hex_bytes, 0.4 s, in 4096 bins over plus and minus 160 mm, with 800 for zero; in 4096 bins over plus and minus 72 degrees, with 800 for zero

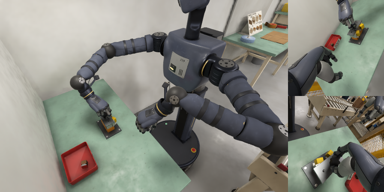R -229 618 528, 0 100 0, 88 0 -47, 22, tips 14 29 124, 25 63 125, 6 68 125, -10 41 57, -21 40 52. L 3 534 373, 0 100 -1, 100 0 5, 22, tips 15 -21 124, 16 -73 125, 7 -43 74, -10 -40 66, -22 -39 59. Base. Camera 737, -1 68 74, 100 1 0

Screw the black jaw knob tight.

80480E7F57F47F7A18F2280782B7E47F67E37F37FE7F38007F38217F17FA80F7F27FF8067FF800800800C4D800800800800800800800800800800800800800800800800800800
